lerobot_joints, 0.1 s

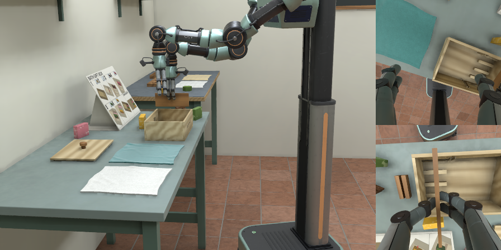R joints 24 -11 76 -10 -100 -70, 546 -157 160, 0 0 -100, 29 96 0, 0, tips 0 -10 145, 12 7 146, -12 7 146. L joints 46 -20 49 -14 -97 103, 619 52 232, 0 0 -100, 0 -100 0, 126, tips 0 75 145, 12 -74 147, -12 -74 147. Torso joints 915. Base. Camera 802 2028 563, -14 -96 -24, -99 15 -2
{"right_j1.pos": 24.3, "right_j2.pos": -10.9, "right_j3.pos": 75.6, "right_j4.pos": -10.1, "right_j5.pos": -99.8, "right_j6.pos": -70.5, "right_grip.pos": 0, "right_thumb_x.pos": 0.0, "right_thumb_y.pos": -10.0, "right_thumb_z.pos": 145.1, "right_index_x.pos": 11.5, "right_index_y.pos": 7.5, "right_index_z.pos": 146.5, "right_middle_x.pos": -11.5, "right_middle_y.pos": 7.4, "right_middle_z.pos": 146.5, "left_j1.pos": 46.2, "left_j2.pos": -19.8, "left_j3.pos": 49.5, "left_j4.pos": -13.8, "left_j5.pos": -97.2, "left_j6.pos": 102.8, "left_grip.pos": 100, "left_thumb_x.pos": 0.0, "left_thumb_y.pos": 75.2, "left_thumb_z.pos": 145.4, "left_index_x.pos": 11.5, "left_index_y.pos": -74.1, "left_index_z.pos": 146.5, "left_middle_x.pos": -11.5, "left_middle_y.pos": -74.1, "left_middle_z.pos": 146.5, "t1.pos": 915.0, "forward.pos": 0.0, "left.pos": 0.0, "turn_left.pos": 0.0}

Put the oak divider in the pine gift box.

{"right_j1.pos": 24.5, "right_j2.pos": -11.5, "right_j3.pos": 75.0, "right_j4.pos": -10.6, "right_j5.pos": -99.3, "right_j6.pos": -70.1, "right_grip.pos": 0, "right_thumb_x.pos": 0.0, "right_thumb_y.pos": 6.6, "right_thumb_z.pos": 136.6, "right_index_x.pos": 11.5, "right_index_y.pos": -4.9, "right_index_z.pos": 140.5, "right_middle_x.pos": -11.5, "right_middle_y.pos": -4.9, "right_middle_z.pos": 140.5, "left_j1.pos": 46.2, "left_j2.pos": -19.9, "left_j3.pos": 49.6, "left_j4.pos": -13.8, "left_j5.pos": -97.3, "left_j6.pos": 102.9, "left_grip.pos": 100, "left_thumb_x.pos": 0.0, "left_thumb_y.pos": 75.2, "left_thumb_z.pos": 145.4, "left_index_x.pos": 11.5, "left_index_y.pos": -74.1, "left_index_z.pos": 146.5, "left_middle_x.pos": -11.5, "left_middle_y.pos": -74.1, "left_middle_z.pos": 146.5, "t1.pos": 915.0, "forward.pos": 0.0, "left.pos": 0.0, "turn_left.pos": 0.0}
